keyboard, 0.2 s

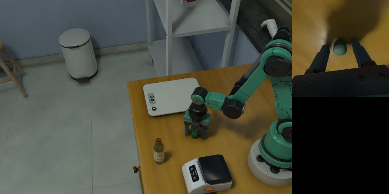R 121 753 565, 0 100 0, 95 0 -31, 44. Camera 770, -4 71 70, 100 6 0

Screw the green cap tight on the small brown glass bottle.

> x40
